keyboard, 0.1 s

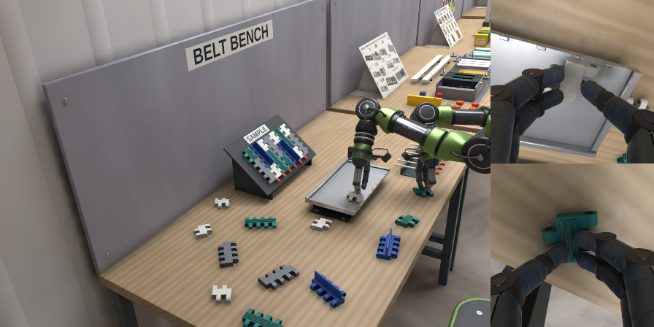R 546 789 1315, 0 100 0, -3 0 100, 6, tips 0 -12 145, 12 11 147, -12 11 147. L 303 726 1231, -3 100 2, -43 1 -90, 15, tips 0 17 146, 12 -15 147, -12 -15 147. Base. Camera 1641, -4 45 89, 100 8 0

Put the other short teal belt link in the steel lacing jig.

R> x6 L> d3 s1 i3 q5 j2
